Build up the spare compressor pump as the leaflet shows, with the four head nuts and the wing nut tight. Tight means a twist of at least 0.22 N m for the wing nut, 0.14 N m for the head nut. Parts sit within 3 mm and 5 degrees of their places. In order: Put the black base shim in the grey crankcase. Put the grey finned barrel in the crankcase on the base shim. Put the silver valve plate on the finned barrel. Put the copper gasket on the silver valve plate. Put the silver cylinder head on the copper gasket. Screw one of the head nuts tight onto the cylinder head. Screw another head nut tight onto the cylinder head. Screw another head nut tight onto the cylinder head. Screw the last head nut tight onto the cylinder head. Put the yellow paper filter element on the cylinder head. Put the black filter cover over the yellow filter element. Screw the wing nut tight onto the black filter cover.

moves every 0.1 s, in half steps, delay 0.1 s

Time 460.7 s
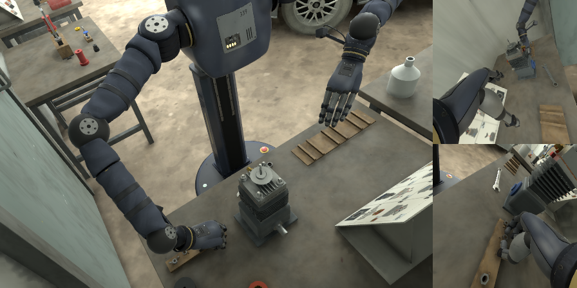C548 R463726353504600502587495550006t517531606i518562608m507544574r490540566l478539560e403631385 L555666416486598487550518585096t515514622i521391623m504391624r487391621l472393600e621623507

Rt500502500i501495500
Rt500502500i500495500
Rt500499500i500499499
Rt500502499i500498498m500500498r500500498l501501498
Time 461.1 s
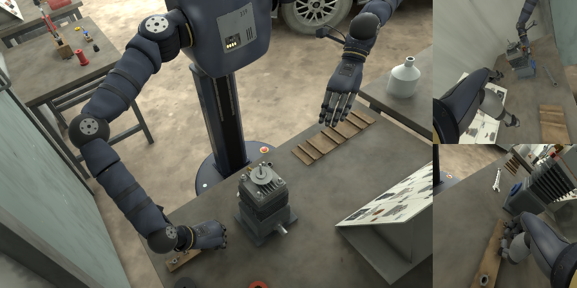C548 R463726353504600502587495550002t517533606i518557608m507544574r490540566l478539560e403631385 L555666416486598487550518585096t515514622i521391623m504391624r487391621l472393600e621623507

Rt501502498m500500497r500500497l501500497
Rt501504499i501496499m500500497r500500497l501500497
R500502500m500500497r500500497l500500497
Rm500500497r500500497
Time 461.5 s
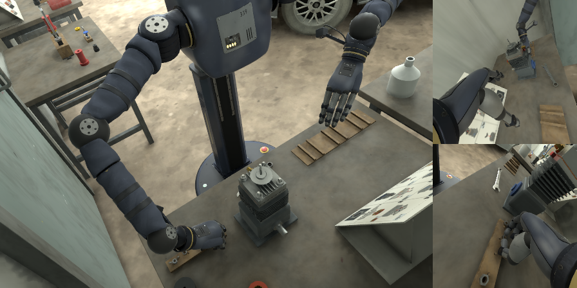C548 R463726353504600502587495550002t518534606i519558608m507544571r490540563l479539557e403631385 L555666416486598487550518585096t515514622i521391623m504391624r487391621l472393600e621623507

Rm500500497r500500497l500500498
Rm500500497r500500497l500501498
hold
Ri500496498m500500497r500501498l500501498
hold
